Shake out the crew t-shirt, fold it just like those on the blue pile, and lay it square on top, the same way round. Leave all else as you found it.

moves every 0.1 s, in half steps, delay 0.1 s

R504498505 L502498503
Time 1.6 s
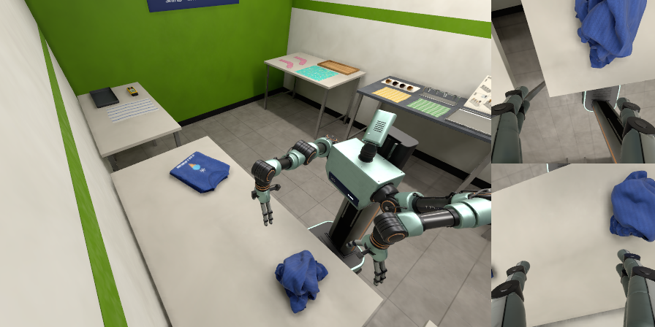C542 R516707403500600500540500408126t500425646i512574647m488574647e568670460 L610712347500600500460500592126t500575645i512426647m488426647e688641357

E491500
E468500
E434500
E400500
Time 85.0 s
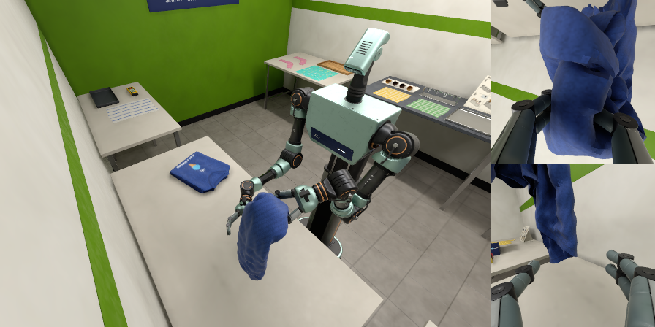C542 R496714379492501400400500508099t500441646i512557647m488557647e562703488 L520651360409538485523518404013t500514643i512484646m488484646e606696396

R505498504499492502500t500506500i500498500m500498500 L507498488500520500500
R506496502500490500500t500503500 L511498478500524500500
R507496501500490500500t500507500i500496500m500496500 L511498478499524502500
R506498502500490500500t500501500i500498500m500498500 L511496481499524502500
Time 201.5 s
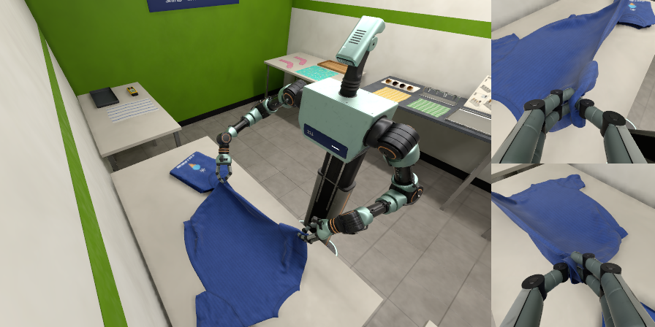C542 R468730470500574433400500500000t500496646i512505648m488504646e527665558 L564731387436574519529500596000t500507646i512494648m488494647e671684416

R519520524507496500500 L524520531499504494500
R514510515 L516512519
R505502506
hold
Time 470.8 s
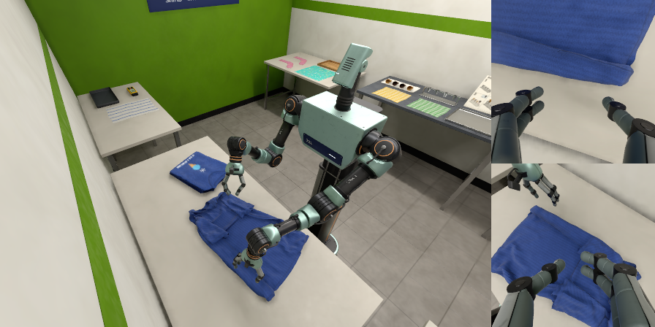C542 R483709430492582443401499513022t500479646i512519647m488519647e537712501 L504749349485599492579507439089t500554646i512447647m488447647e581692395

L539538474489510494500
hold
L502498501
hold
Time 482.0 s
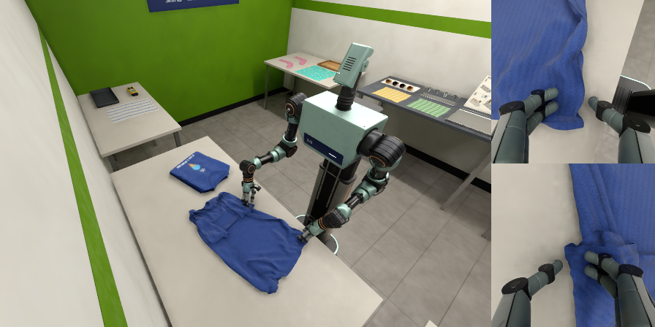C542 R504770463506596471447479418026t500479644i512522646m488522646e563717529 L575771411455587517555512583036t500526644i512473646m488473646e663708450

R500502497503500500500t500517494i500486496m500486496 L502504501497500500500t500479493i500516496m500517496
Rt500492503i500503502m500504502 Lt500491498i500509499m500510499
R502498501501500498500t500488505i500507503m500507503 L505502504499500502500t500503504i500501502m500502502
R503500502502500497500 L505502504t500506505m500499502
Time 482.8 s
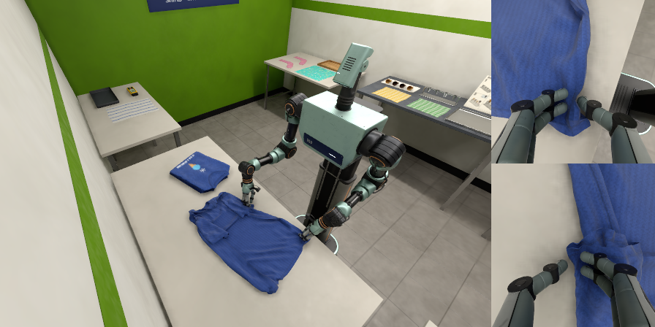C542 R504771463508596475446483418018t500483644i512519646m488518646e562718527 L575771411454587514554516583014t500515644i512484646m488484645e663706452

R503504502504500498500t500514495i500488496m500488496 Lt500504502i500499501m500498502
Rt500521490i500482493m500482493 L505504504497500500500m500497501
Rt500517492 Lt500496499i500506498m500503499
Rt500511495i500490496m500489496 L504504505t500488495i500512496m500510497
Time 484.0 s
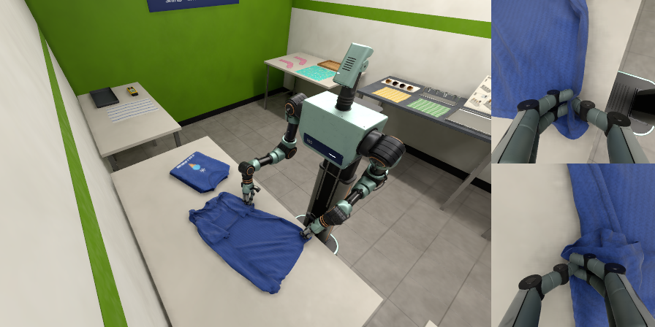C542 R504771464509597476446485417000t500499640i512503643m488507644e562718526 L576771413452587512554518582000t500504640i512493644m488490644e664705455

Rt500517490i500487493 L503500502i500516492
Ri500487493m500481491
Lt500482490i500517492m500517492
Rt500515490i500486493
Rt500516490
Lt500482489m500518492
Rm500483491 Li500518491
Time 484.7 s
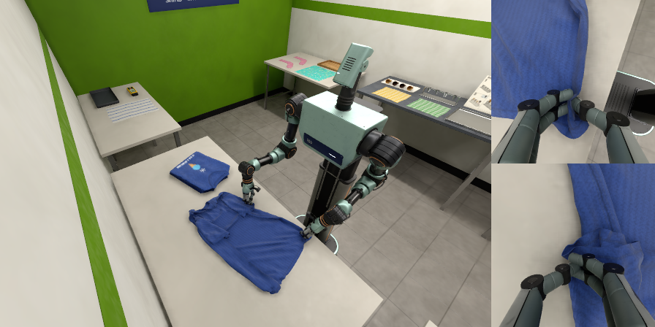C542 R505771464509597477446485417000t500501640i512502643m488504644e562718526 L576771413452587512554518582000t500504641i512492644m488491644e664704456

Ri500486492
Rt500516490i500485492
Rm500487493
hold
Rt500516489i500484492m500486493
hold
R501494498t500514491i500486493m500488494
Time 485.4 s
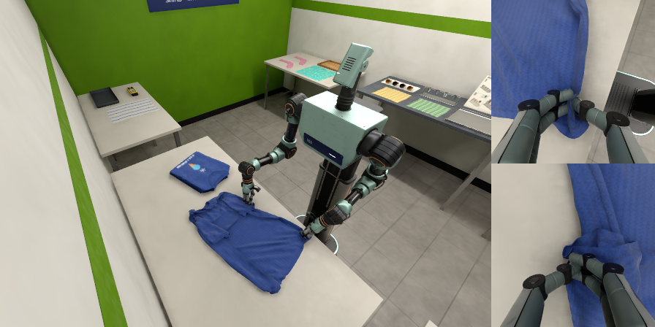C542 R505771464509597477446485417000t500503640i512502644m488500643e562718526 L576771413452587512554518582000t500504641i512492644m488491644e664704456

R503486500t500503498i500495498m500497499
R500480500t500488504i500508502m500510503
R500478500t500483505i500512503m500514503
R500480500t500483505i500511502m500514503
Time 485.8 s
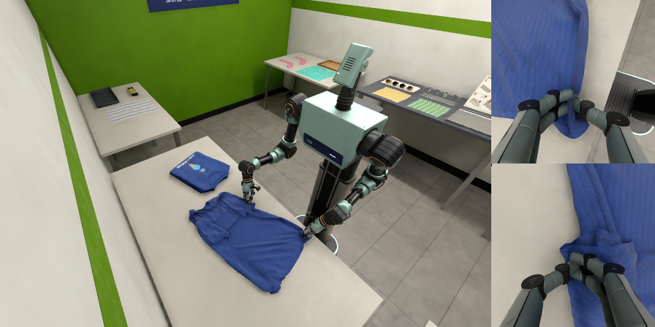C542 R505768464509597477446485417000t500498641i512507645m488504644e562718527 L576771413452587512554518582000t500504641i512492644m488491644e664704456

R500484500503500500500t500483504i500511501m500514502
R500490500m500508501
R501492498504500498500t500493500i500507500m500507500
R500492500506502499500t500493500i500507500m500507500
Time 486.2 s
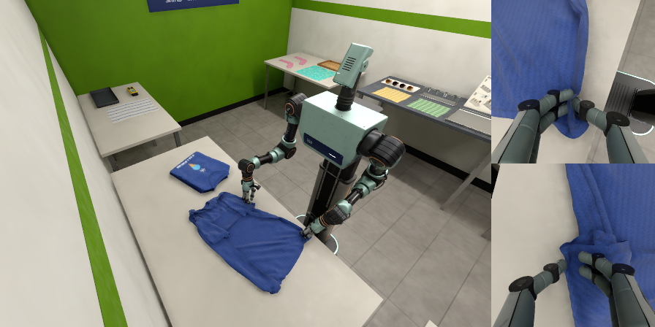C542 R505766464510597478446487417019t500481645i512517646m488518647e561718525 L576771413452587512554518582000t500504641i512493644m488491644e664704456

R498492499t500494500i500506500m500506500 Lt500481489
R500492500504500501500t500493500i500507500m500507500
R500492500m500506500
R500492500504500498500t500493500i500507500m500507500
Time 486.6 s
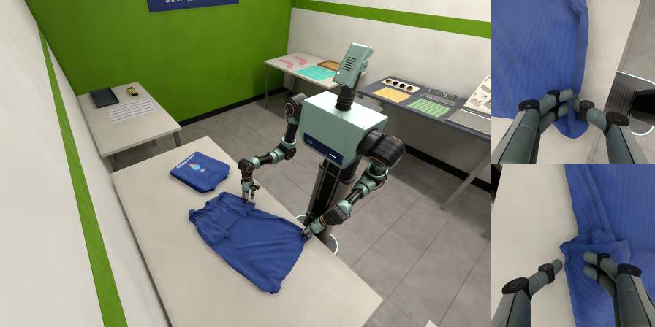C542 R504765464510598481445489417035t500473645i512525646m488525647e561718523 L576771413452587512554518582000t500504641i512492645m488491644e664704456

R498492499504500498500 Lm500519491
R498494499503500500500
hold
R502498501
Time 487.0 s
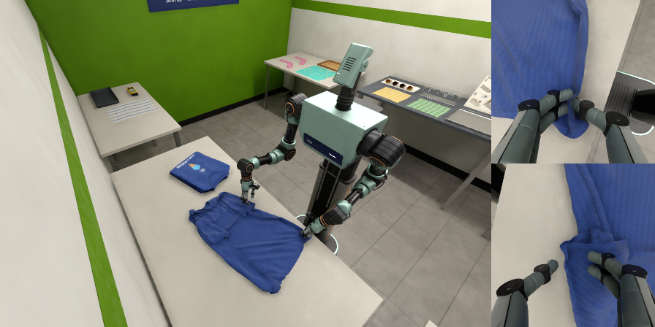C542 R504763464510598483445491417044t500469645i512530646m488530647e560718522 L576771413452587512554518582000t500504641i512492645m488491644e664704456

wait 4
R500500500
hold
hold
hold
R496508492499502504500
R490516483497502508500
R488520479496502509500t500504500i500498500m500497500
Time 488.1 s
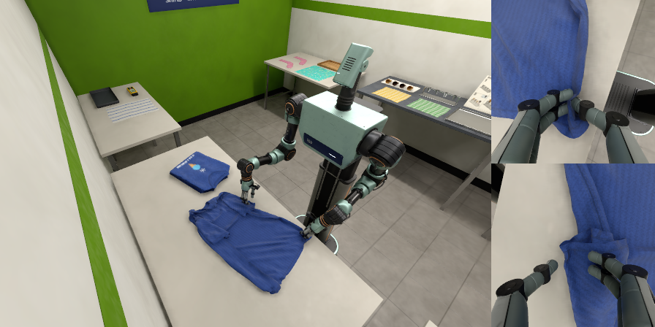C542 R503764464509598483445491417044t500468645i512530646m488530647e560718521 L576771413452587512554518582000t500504641i512492645m488491644e664704456

R488518479496500509500t500500501i500501500m500499500
R494516488497500508500t500501500i500500501
R498512496t500499500m500501500
R502510501
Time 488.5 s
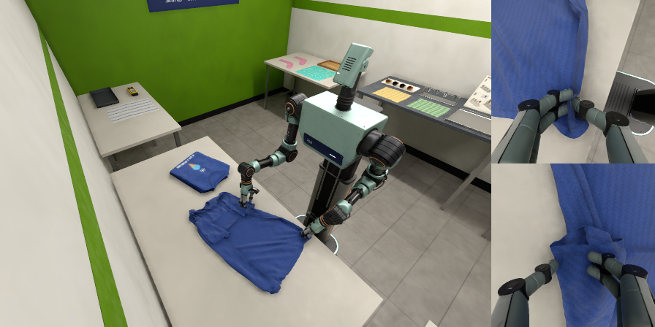C542 R501769460503598480445485418042t500470646i512530647m488529647e562718519 L576771413452587513554518582000t500504641i512492645m488491644e664704456

R502510501i500499500 L502502501
hold
hold
hold
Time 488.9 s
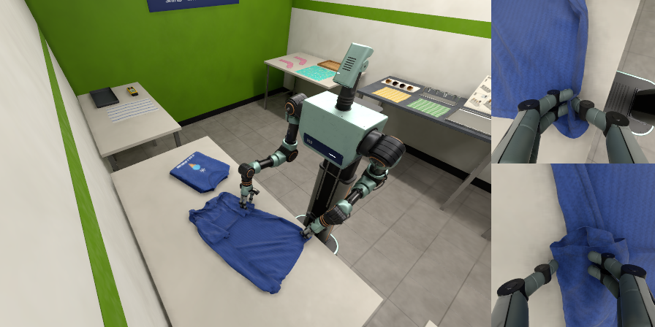C542 R501770460503598480445485418043t500470645i512530647m488529646e563718519 L576771413452587512554518582000t500504641i512492645m488491644e664704456

hold
R501502498t500503499i500497499m500498499
R501502498501500498500t500509498i500492498m500493499
R503502500t500517495i500486496m500487497
R502502501501500498500t500525491i500480494m500480495
Rt500522492i500482495m500482495
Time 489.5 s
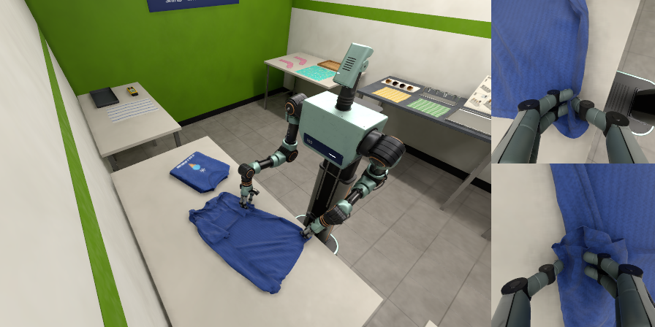C542 R501771460504598481445486418022t500481642i512520644m488521645e562718518 L576771413452587512554518582000t500504641i512492645m488491644e664704456

R502500504501500498500t500510498i500491499m500490498
R503500502504500498500t500498503i500499502m500498501
R503500502t500495504i500501502m500500502
R503502502504500498500t500493504i500503502m500502502
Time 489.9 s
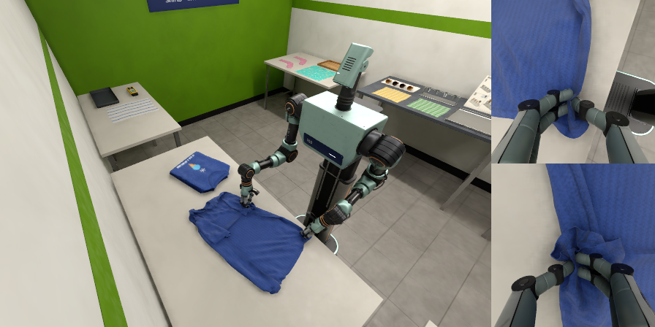C542 R502771460505598482445488417004t500491641i512511644m488513644e562718518 L576771413452587512554518582000t500504641i512492645m488491644e664704456

Rt500491504i500506502m500505502
R503502502502500497500t500491503i500507502m500506502
R503504502502500497500t500495502i500505502m500504502
R502504501505500496500m500504502
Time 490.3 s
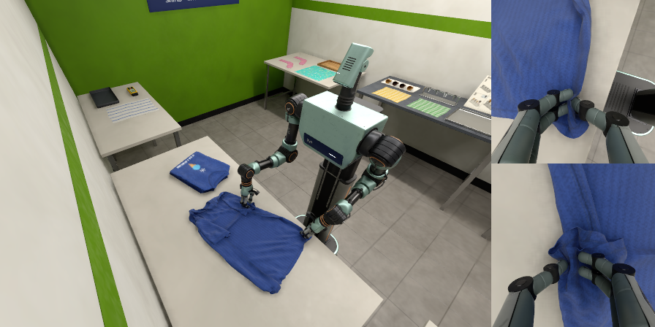C542 R502771461506599484445490417017t500482645i512517646m488516645e562718517 L576771413452587512554518582000t500504641i512492645m488491644e664704456

R502504501t500501501i500500501m500501502
Rt500507498i500495499m500498500
R503506502501500498500t500516494i500488496m500491498
R505506504t500524488i500482492m500483494
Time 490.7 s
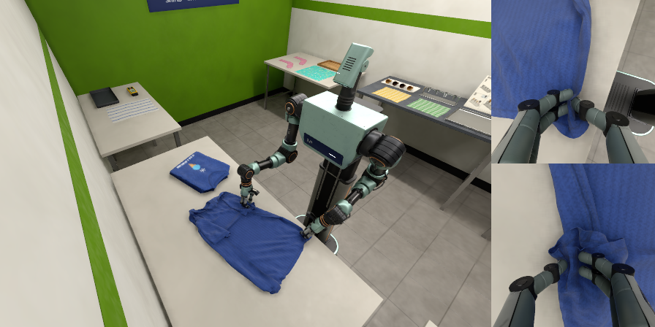C542 R502771461507599486445492417009t500488643i512513645m488514645e561718516 L576771413452587512554518582000t500504641i512492645m488491644e664704456

R504504505t500522488i500482492m500482493
R504504505t500516492i500485494m500485495
R504504505t500517491i500484493m500485494
Rt500518489i500483492m500484493
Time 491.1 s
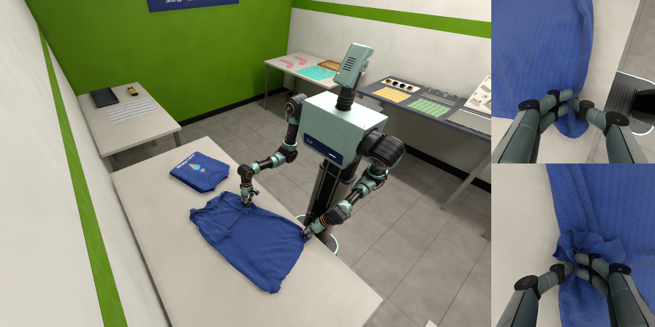C542 R502771461507599486445492417000t500493642i512510644m488510644e562718517 L576771413452587512554518582000t500504641i512492645m488491644e664704456

R504504505t500519489i500482492m500483493
R504504505t500520488
R504504505
Ri500481491m500483492
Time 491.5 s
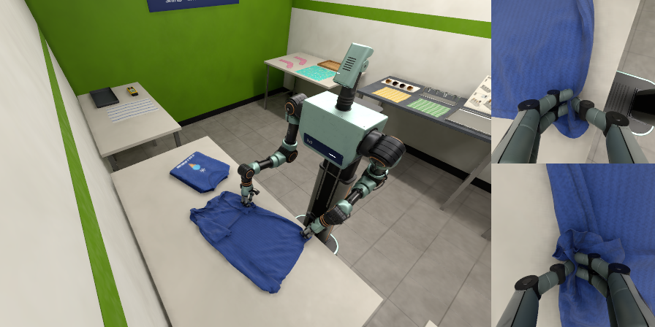C542 R502771462507599486445492417000t500493642i512510645m488510644e562718517 L576771413452587512554518582000t500504641i512492645m488491644e664704456

R504504505
hold
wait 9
R502492501498500499500 L500490497502500501500
R501480498496500499500 L498478493
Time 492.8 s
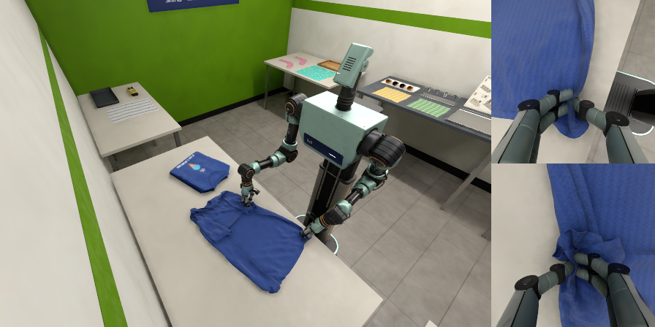C542 R503771462507599486445492417000t500493642i512509645m488509644e562718518 L576771413452587513554518582000t500504641i512492645m488491644e664704456

R500470497493500500500m500483492 L496468489503502502500t500483490i500517492m500517492
R500468497493498500500 L497466490503502502500t500488494i500512495m500513495
R500468497493498500500 L497466490502500504500t500494497i500508497m500508497
R496468495493500500500 L496468489502500504500t500495498i500507497m500507498
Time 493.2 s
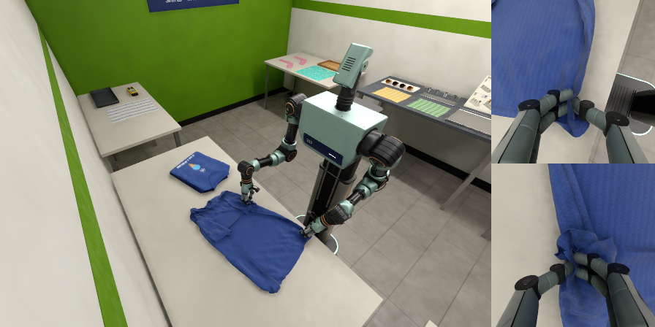C542 R503766462507598482445489417000t500493642i512508644m488509644e561718520 L576766411452586514555517582000t500504642i512492645m488491645e665705453

R491468486493500500500 L489468482
R485468476494500501500 L484466471497500500500m500508497
R480466470494500501500 L481466466496500499500t500493497
R480466470493500500500 L479466464496500499500
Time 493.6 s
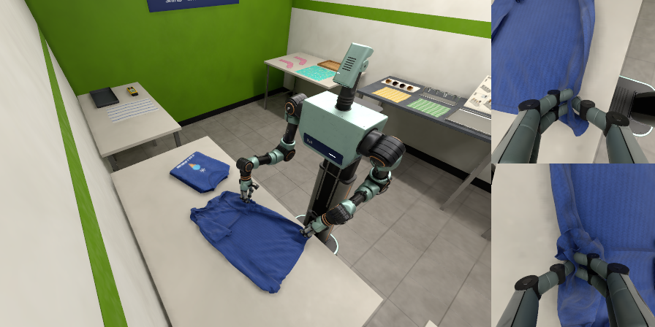C542 R501760459507597477446485417000t500493642i512508644m488509644e558718520 L574759408450585514554518582000t500505642i512492645m488491645e665707448

R480466470492498501500 L479466464496500499500
R483468472492498501500 L481470468496498499500i500508497
R490478483 L490480480
hold
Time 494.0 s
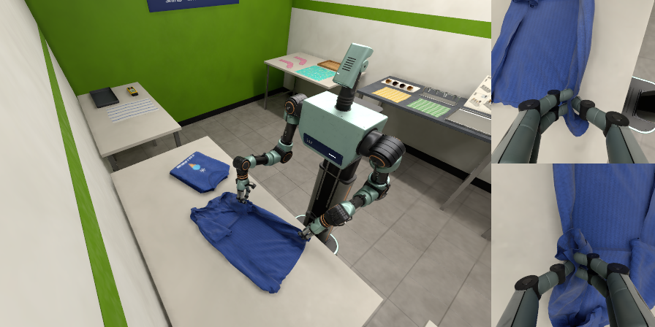C542 R496752452507596472446480418000t500493642i512508644m488508644e553718515 L569752400451586511554520582000t500505642i512492645m488491645e661712440

hold
hold
hold
hold
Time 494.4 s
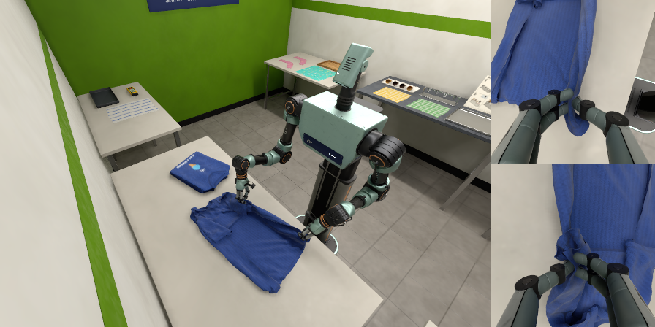C542 R496752452507596472446480418000t500493642i512508644m488508644e553718515 L569752399451586511554520582000t500505642i512492645m488491645e661712439

hold
hold
R492498487499500502500 L492496487497500500500
R482498471496500502500 L482496471496500499500
R476496462 L476496462494500498500
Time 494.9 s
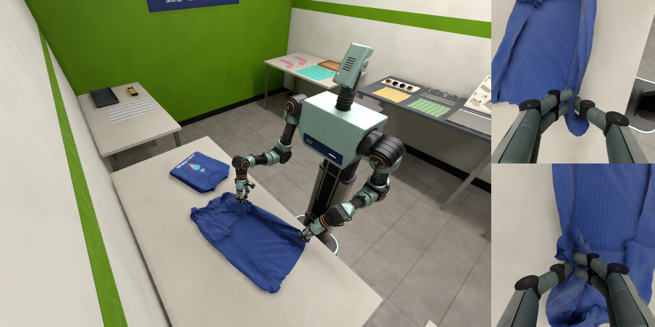C542 R495752450507596471446479418000t500493642i512508644m488508644e551717512 L567751398451586510554521582000t500505642i512492645m488491645e659713437

R476496462496500502500 L476496462494500498500
R476496462 L478496463494500501500
R480498467496502502500 L478498466494500501500
R485502474 L481506468497500498500
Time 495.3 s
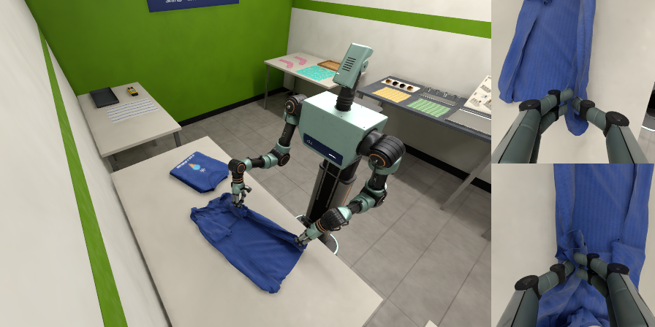C542 R489752442506595469447477419000t500494642i512508644m488508644e548716506 L562751390451587507554524581000t500505642i512492645m488491645e654716430

R489510482500500500500 L480516470
R491516486 L480522470501498496500
R489518484503500500500 L480522470501498496500
R491518486503500500500 L482522471501498496500
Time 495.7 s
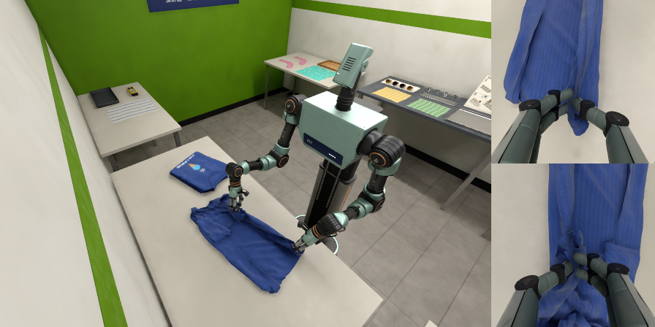C542 R487754438506595469446477419000t500494642i512508644m488508644e546715502 L558755383454588506554523581000t500505642i512492645m488491645e649717423

R492516487504500498500 L483522472501500496500
R500520497507500498500 L487524478502500494500
R506524509508502499500 L489526482505500494500
R511526516511502498500 L491526486506498492500
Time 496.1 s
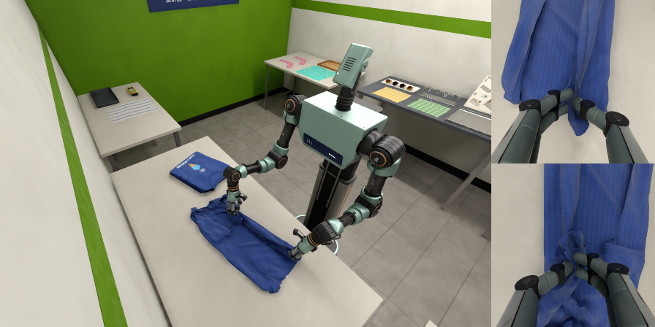C542 R485758436508596472446481418000t500494642i512508644m488508644e544714499 L554759378457590507555520581000t500505642i512492645m488491645e645718419

R511526516511500498500 L492526487507498490500
R512528514512500497500 L492528487507500490500
R510526513511500498500 L492524487508500493500
R507516510508500499500 L494514491
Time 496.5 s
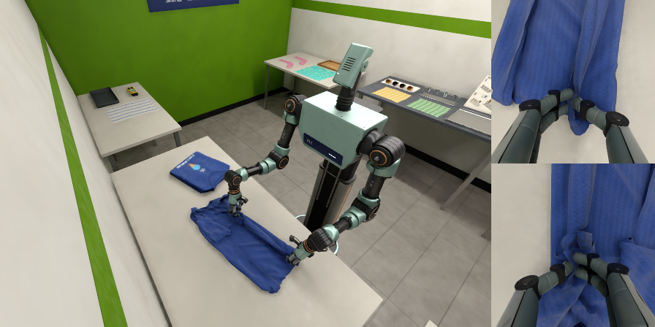C542 R488765439509598481445489417000t500493642i512508644m488508644e546714498 L552766375463592512555512583000t500505642i512492645m488491645e638718413

L500506497502500497500
hold
hold
hold
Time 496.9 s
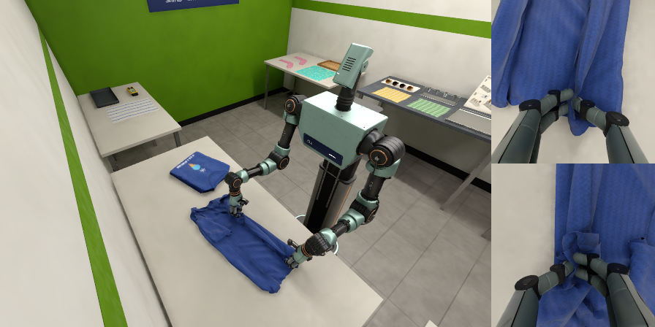C542 R488766440510598483445491417000t500493642i512508644m488508644e546714498 L552768374464592514555509583000t500505642i512493645m488491645e637718412

hold
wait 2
R500500500503502500500 L498500499504498498500
R498500496505502496500t500518490i500485493m500485494 L498502496508498496500t500495498i500506497m500506497
R498500493506500495500t500512494i500490495m500490496 L496502492510498493500t500503501i500499500m500500499
